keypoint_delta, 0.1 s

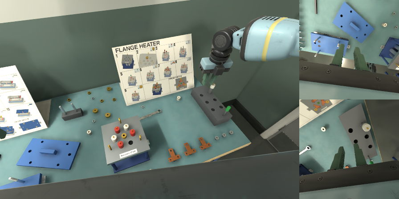R 268 448 476, 1 100 1, 99 -1 11, 25. L -431 362 169, 0 100 0, 94 0 34, 26. Base. Head -7 50. Camera 613, 0 77 64, 100 0 0

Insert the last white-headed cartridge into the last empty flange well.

R541503529502501501503500499 L500500500 B500500500
